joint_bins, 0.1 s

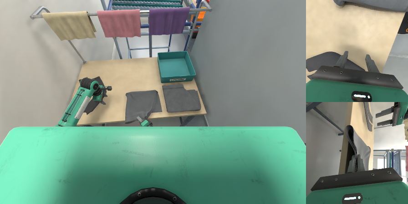R joints -13 10 -51 100 -33 -20 -58, 366 108 46, 69 61 -39, 29 26 92, 5. L joints 8 35 -13 103 35 -96 108, 504 373 95, 8 1 -100, -100 0 -8, 56. Torso joints 814. Base. Head 0 62. Camera 117 2 786, 47 0 -88, 0 -100 0

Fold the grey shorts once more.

128 128 128 128 128 128 128 1 128 128 128 128 128 128 128 130 128 128 128 128 128 128
